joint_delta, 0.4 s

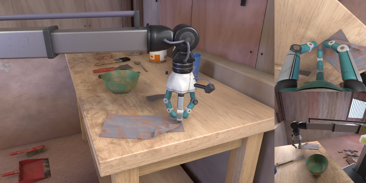R joints 20 241 240 -1 -91 160, 912 -314 16, -1 -1 -100, -100 0 1, 23, tips 0 -19 147, 16 9 147, -18 9 147. Torso joints 661. Camera 575 -876 378, 30 87 -39, 94 -34 -3

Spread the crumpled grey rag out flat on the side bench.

R499502502504511501505t500499500i505500501m499501500
